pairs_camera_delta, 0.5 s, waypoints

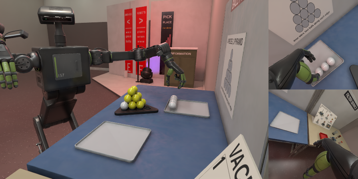R -454 -29 647, 0 96 27, 67 20 -71, 96, tips 15 -12 123, 21 106 124, 4 106 125, -13 107 122, -28 104 102. L 229 -24 1016, -12 97 23, -88 -21 42, 48, tips 15 -15 124, 24 -78 125, 6 -78 125, -10 -40 66, -21 -39 60. Base. Camera 377, 0 -96 -27

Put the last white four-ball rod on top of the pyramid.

R: position x=+0 y=+1 z=-1 | L: position x=+6 y=+42 z=+14 rotation rx=+3.4 ry=-8.2 rz=-9.8 grip=+1 thumb thumb_x=+0 thumb_y=+1 thumb_z=+0 index index_x=+0 index_y=-1 index_z=+0 middle middle_x=+1 middle_y=-1 middle_z=+0 ring ring_x=+0 ring_y=+0 ring_z=+0 little little_x=+0 little_y=+0 little_z=+0
